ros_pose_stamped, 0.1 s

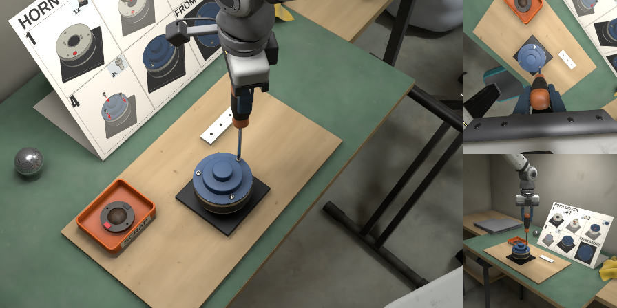R 514 214 253, 0 0 -100, 97 -26 0, 29. Camera 0 494 1014, 48 -24 -84, -45 -89 1
pose: {position: {x: 0.5140, y: 0.2145, z: 0.2529}, orientation: {x: 0.792, y: 0.610, z: 0.001, w: 0.000}}
gripper: {position: 0.0289}

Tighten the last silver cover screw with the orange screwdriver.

pose: {position: {x: 0.5151, y: 0.2146, z: 0.2527}, orientation: {x: 0.600, y: 0.800, z: 0.001, w: 0.000}}
gripper: {position: 0.0000}
